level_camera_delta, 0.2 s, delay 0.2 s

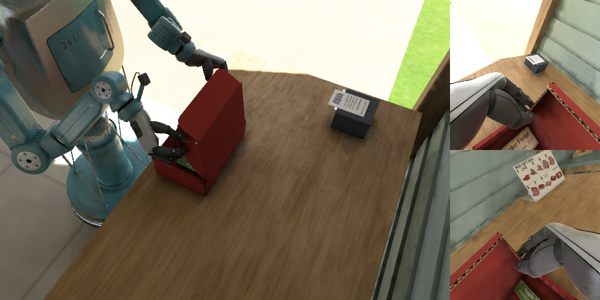R -109 720 528, 82 56 13, -4 28 -96, 7, tips 15 37 124, 22 59 126, 4 58 127. L -6 722 720, 37 57 -74, -75 -29 -60, 7, tips 14 -35 124, 24 -57 127, 4 -56 126. Base. Camera 1689, 0 81 58, 100 0 0

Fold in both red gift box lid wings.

R491514512501497498493t504512496i498488496m500491496 L483513501498504499493t504487496i497518494m500506497 B500500500
